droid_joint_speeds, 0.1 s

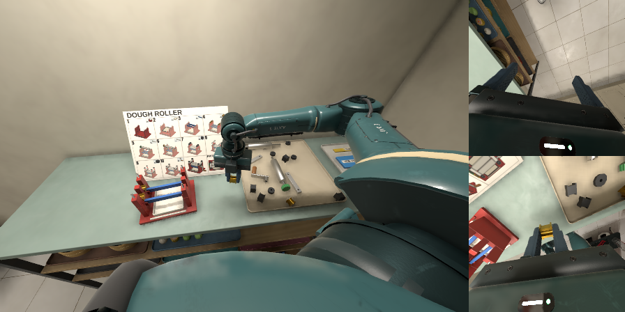R joints 79 55 -90 117 -99 85 102, 396 -217 133, 0 0 -100, -63 -77 0, 22. L joints 95 102 -83 129 -83 100 -123, 275 419 253, 0 0 -100, -50 87 0, 110. Torso joints 450. Base. Head -31 43. Camera 100 -43 563, 62 -38 -69, -52 -86 0

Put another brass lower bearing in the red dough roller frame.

[0.17, -0.84, 0.11, -0.76, 0.19, 0.25, -0.49, 1.00, 0.00, 0.00, 0.00, 0.00, 0.00, 0.00, 0.00, 0.00, 0.000, 0.000, 0.000, 0.00, 0.00, 0.00]
